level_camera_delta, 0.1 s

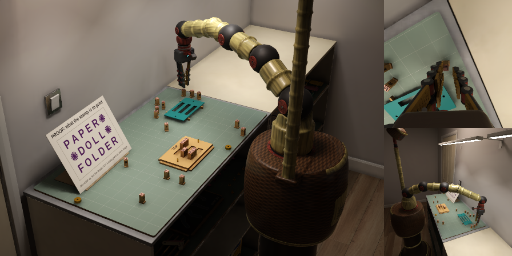R -37 1233 2525, 0 100 -1, 81 0 59, 19. Base. Camera 2228, 0 51 86, 100 0 0

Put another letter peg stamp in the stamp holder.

R499501500500500500500 B500500500
